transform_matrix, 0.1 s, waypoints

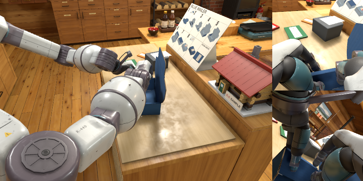R 803 20 883, 40 40 -83, 31 79 53, 14, tips 21 41 153, 30 75 154, 6 75 154. L 777 82 832, 54 -22 -81, -24 -97 11, 14, tips 22 -40 152, 30 -74 153, 6 -76 154. Base. Camera 538 -760 1388, 21 79 -57, 96 -26 -1
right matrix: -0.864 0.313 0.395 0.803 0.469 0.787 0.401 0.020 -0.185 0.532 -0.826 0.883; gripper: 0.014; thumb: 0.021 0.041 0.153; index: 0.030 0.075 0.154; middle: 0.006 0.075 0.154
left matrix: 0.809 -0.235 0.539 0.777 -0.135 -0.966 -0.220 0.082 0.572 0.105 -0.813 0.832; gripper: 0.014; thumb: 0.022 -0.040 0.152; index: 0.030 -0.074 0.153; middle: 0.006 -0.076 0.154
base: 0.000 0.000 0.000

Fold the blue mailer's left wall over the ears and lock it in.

right matrix: -0.861 0.321 0.393 0.803 0.475 0.784 0.400 0.020 -0.179 0.532 -0.828 0.883; index: 0.030 0.075 0.155
left matrix: 0.809 -0.233 0.540 0.777 -0.141 -0.968 -0.206 0.079 0.571 0.090 -0.816 0.830; gripper: 0.016; thumb: 0.022 -0.039 0.152; index: 0.030 -0.075 0.153; middle: 0.006 -0.077 0.154
